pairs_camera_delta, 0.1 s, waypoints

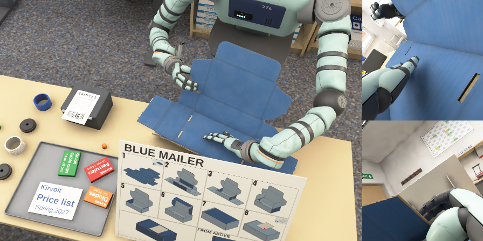R 56 -122 1065, 88 41 -26, -44 47 -76, 44, tips 14 11 104, 18 68 105, 4 69 105. L 147 109 1072, -15 51 85, 77 60 -23, 24, tips 47 -88 62, 22 -120 82, 4 -129 85. Base. Camera 1717, 2 -54 -84

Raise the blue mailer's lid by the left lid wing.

R: position x=-1 y=+1 z=+1 rotation rx=-0.1 ry=-0.2 rz=-0.3 grip=-4 thumb thumb_x=+2 thumb_y=+4 thumb_z=+0 index index_x=+0 index_y=+0 index_z=+0 middle middle_x=+0 middle_y=+0 middle_z=+0 | L: position x=+1 y=+6 z=+7 rotation rx=-1.6 ry=+2.5 rz=-1.4 grip=-15 thumb thumb_x=+0 thumb_y=+0 thumb_z=+0 index index_x=+0 index_y=+1 index_z=+1 middle middle_x=+3 middle_y=+21 middle_z=+17 | base forward=+1 left=+1 turn_left=+0.0
